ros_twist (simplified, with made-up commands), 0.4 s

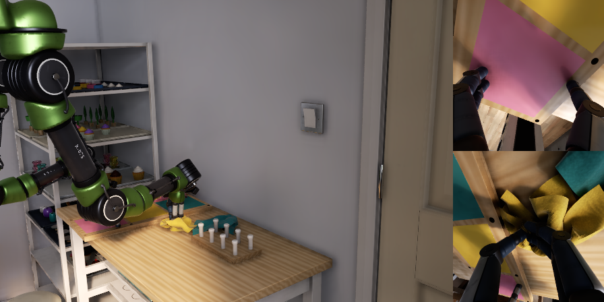R 554 42 803, 0 26 -97, -15 -96 -25, 0, tips 0 -8 145, 12 2 146, -12 3 146. L 349 185 810, 0 1 -100, 36 -93 -1, 126, tips 0 73 144, 12 -72 145, -12 -72 145. Base. Camera -204 -1303 1383, 59 78 -21, 80 -60 -3

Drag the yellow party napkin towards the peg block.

right_twist: {linear: {x: -0.005, y: -0.007, z: -0.003}, angular: {x: 0.00, y: 0.00, z: 0.00}}
right_gripper: {position: 0.000}
right_thumb: {thumb_x: 0.000, thumb_y: 0.000, thumb_z: 0.000}
right_index: {index_x: 0.000, index_y: 0.000, index_z: 0.000}
right_middle: {middle_x: 0.000, middle_y: 0.000, middle_z: 0.000}
left_twist: {linear: {x: 0.000, y: 0.000, z: 0.000}, angular: {x: 0.00, y: 0.00, z: 0.00}}
left_gripper: {position: 0.113}
left_thumb: {thumb_x: 0.000, thumb_y: 0.000, thumb_z: 0.000}
left_index: {index_x: 0.000, index_y: 0.000, index_z: 0.000}
left_middle: {middle_x: 0.000, middle_y: 0.000, middle_z: 0.000}
cmd_vel: {linear: {x: 0.000, y: 0.000}, angular: {z: 0.000}}
